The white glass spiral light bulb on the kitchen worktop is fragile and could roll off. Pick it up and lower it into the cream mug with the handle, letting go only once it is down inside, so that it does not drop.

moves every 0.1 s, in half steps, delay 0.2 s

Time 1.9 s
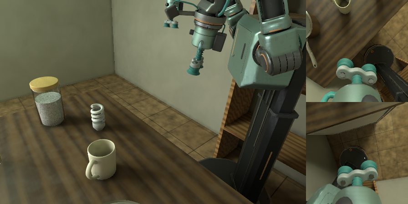C530 R514545483499599489435507576040e563483545 L523549378489599507536498593040e568475434

hold
L492502506501500506500
L478506516504500517500
L465510527506500528500
L456514533505498532500
L448516540505498534500
L444518541507500534500
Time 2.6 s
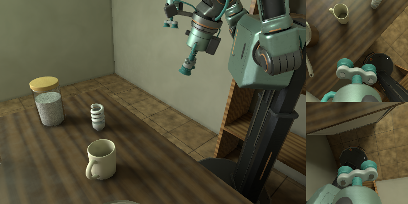C530 R514545482499599489435507576040e563483545 L514552384469594510535502594040e570474435

L444518541507500534500e490504506
L444520541507500534500
L446520541507498534500
L446522539507498534500
L446522539507500534500
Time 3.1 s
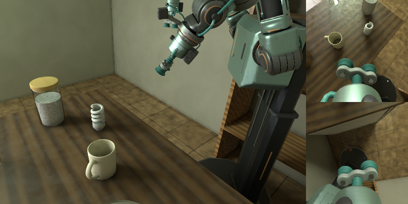C530 R513545482499599489435507576040e562483545 L500557394444581515534506594040e567475436

L448522538507500534500
L448524538505498532500
L448526538504498526500e461524501
L450526538502500511500e459528519
L450526538497500495500
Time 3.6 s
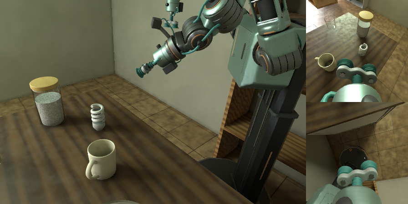C530 R514545482499599489435507576040e562483545 L486563404423562518530510595040e560479435

L451526536494500480500
L453528537494500472500e480520534
L453528535492500470500e487512511
L456528531493500468500e487508495
L457530529491498467500e481512485
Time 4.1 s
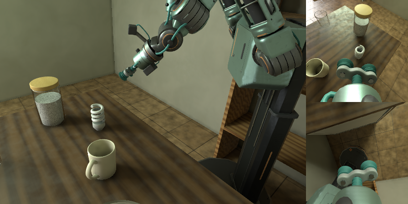C530 R513545483499599489435507576040e563483545 L473571414436575515533509594040e552485443

L457532529491500467500e476516480
L458532532493500468500e469524475
L460534530493500468500e463530473
L461536528491500467500e457538472
L463538527491500467500e453546473
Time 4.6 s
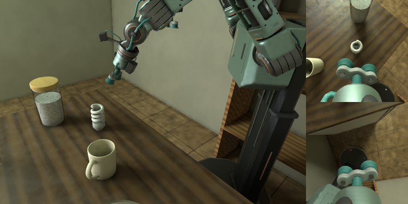C530 R514545483498599489435507576040e563483545 L461580423462592509535505594040e544491436

L466538525492500470500e451554479
L468536522492500470500e450562485
L478530518492498470500e455562490
L485524513494498474500e462556494
L492516508496500483500e476540497
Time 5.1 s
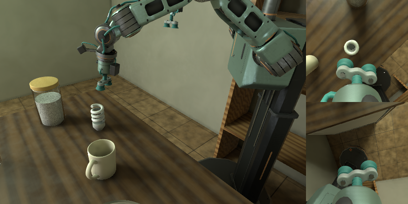C530 R513545483499599489435507576040e563483545 L452590429492600502535501594040e531506431

hold
hold
hold
L498502500500500500460
L487518501
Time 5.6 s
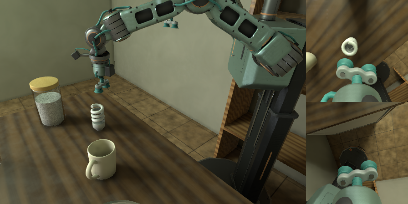C530 R514545483499599489435507576040e563483545 L451592430500600500535500594040e528511430

L479538501
L481554502
L492560500e483534492
L500546500e488522491
L502526500e495512495
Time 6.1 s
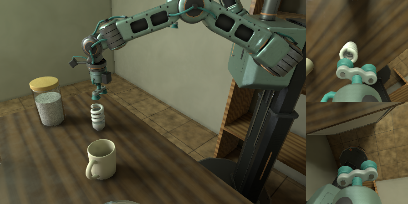C530 R513545483499599489435507576040e563483545 L448604430500600501535499594000e524520429

L502514502e497508497
L502510500e498504498
Le498502500
hold
hold
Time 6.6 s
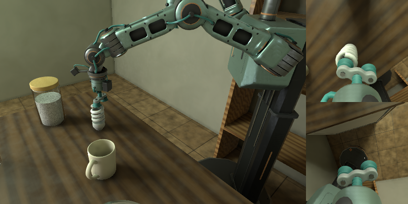C530 R513545483499599489435507576040e563483545 L448607430500600499535501594000e523522429

hold
L500500500
L500494500505500497500
L500484500
L500468500
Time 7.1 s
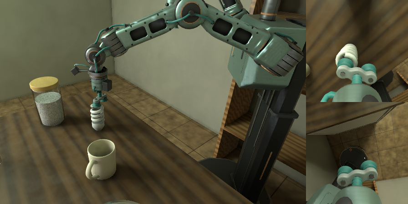C530 R513545483499599489435507576040e563483545 L448606430499600498535503594000e523522430

L502452498
L506434491509500498500
L508422481
L512418466
L518424449
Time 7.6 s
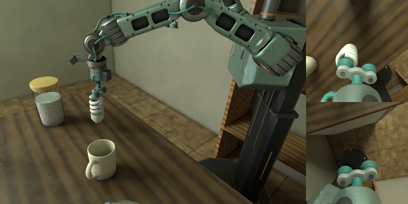C530 R514545483499599489435507576040e563483545 L448592428499600499535502594000e527514428

L521436433
L524450421
L528464410
L529474408
L529484406
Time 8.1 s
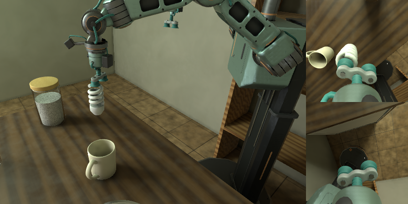C530 R514545483499599489435507576040e563483545 L454576409499600499535502594000e534503419

L530494404505500497500
L529502408
L527510416
L522514431
L515516452
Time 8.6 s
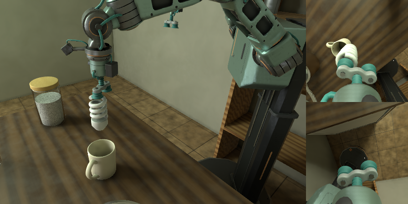C530 R514545483499599489435507576040e563483545 L462575384499600499535502593000e538501407

L510512472
L504506491
hold
L502498502507500497500
hold
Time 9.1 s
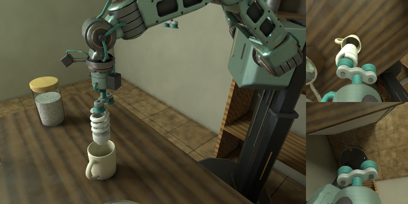C530 R514545483499599489435507576040e563483545 L464577377499600498535502593000e539502404

L500500500507500497500
hold
L500500500507500497500
hold
L502500500507500497500
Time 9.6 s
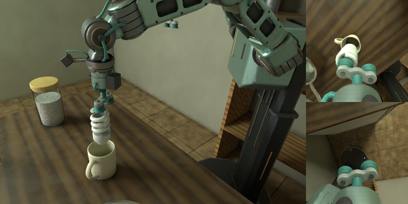C530 R513545483499599489435507576040e563483545 L464577377500600500535501594000e539502403

L500508500
L494522499
L492540498
L496560499
L500568500
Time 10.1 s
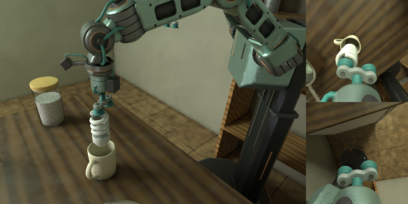C530 R514545483499599489435507576040e563483545 L463582376500600500535500593000e537505402

L502568498
L502562500
L502554500
L502544500
L502534500
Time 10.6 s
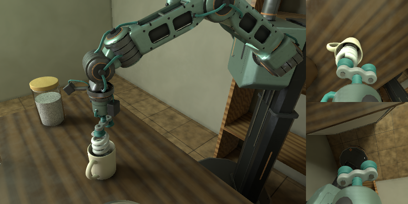C530 R514545483499599489435507576040e563483545 L463599376500600500536500593000e533513400

L500524500
L502514500
L502510500
L502506502
R500500500 L500508502
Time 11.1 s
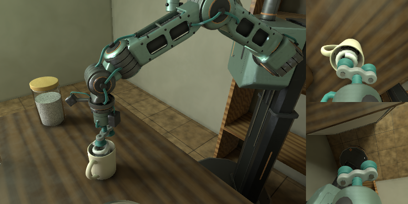C530 R514545483499599489435507576040e563483545 L463605376500600500535500594000e531516400

L500508500
hold
hold
L500508500502500498530
hold
hold
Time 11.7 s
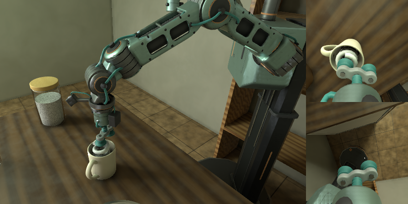C530 R514545483498599489435507576040e563483545 L463605376499600499535501594000e531515401

L500506498
L500502498504500499500
hold
L502494502
L500482502
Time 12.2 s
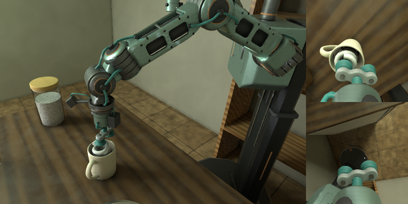C530 R513545482499599489435507576040e563483545 L463606376500600500535500594040e531516400

L500472500499500504500
L500464498495500511500
L502456500491500523500
L503450503489500530500
L505450503488500534500
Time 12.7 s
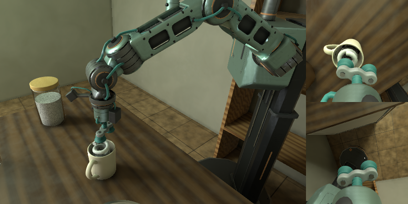C530 R513545482499599489435507576040e563483545 L463600376494600498535504593040e536508401

L505450503486500536500e548436515
L508450502486500536500e547442519
L509450504486500536500
L513452507488500536500
L517452506488500536500
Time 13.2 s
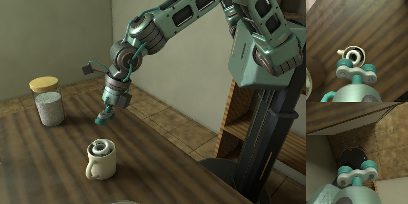C530 R513545483499599489435507576040e563483545 L465585377458590485529529591040e548492404

L521456507486500536500
L523462509485500538500
L523470509488500534500
L521478509490500526500
L515488505492500517500
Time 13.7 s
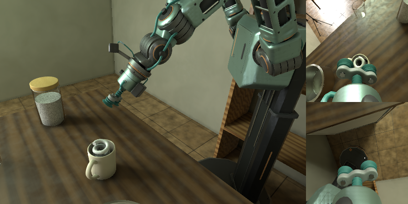C530 R514545483499599489435507576040e563483545 L470574379433570476517546587040e560482405

L506496501496500507500
hold
hold
hold
hold
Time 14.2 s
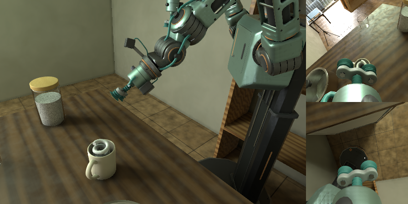C530 R514545483499599489435507576040e563483545 L472572380426562473512552585040e562481406

hold
hold
hold
hold
hold
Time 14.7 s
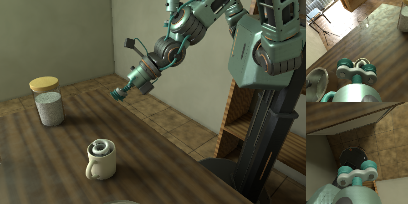C530 R514545483499599489435507576040e563483545 L472572380426562473512552585040e562481406

hold
hold
hold
hold
hold
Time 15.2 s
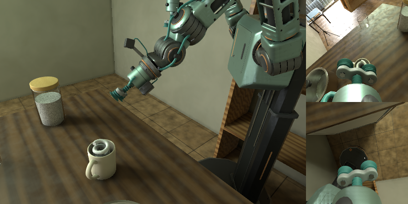C530 R514545483499599489435507576040e563483545 L472572380426562473512552585040e562481406

done
